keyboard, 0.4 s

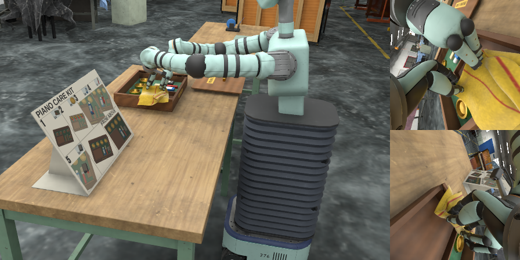R -121 635 1683, -29 96 5, -17 0 -99, 0, tips 12 30 105, 17 41 105, 4 43 106. L -191 634 1695, -29 96 4, -17 -1 -99, 0, tips 12 -29 105, 18 -42 105, 3 -41 105. Base. Camera 725, 2 45 89, 100 -4 0

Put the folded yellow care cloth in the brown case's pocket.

R> d1 f4 w9 L> d1 f4 w9 x1
